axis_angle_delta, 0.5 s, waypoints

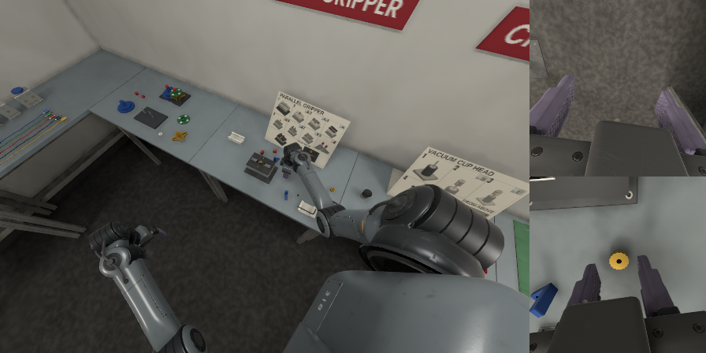R 402 -495 907, 0 0 -100, 30 -95 0, 45. L 587 173 1056, 0 0 -100, 0 -100 0, 94. Base. Camera 200 -49 1791, 29 -35 -89, -77 -64 0

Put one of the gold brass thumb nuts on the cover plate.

right position: 0.0 -0.1 -2.9; rotation: -0.16 0.52 -0.84 0.1
left position: 0.0 0.0 0.0
base: 0.0 0.0 0.0
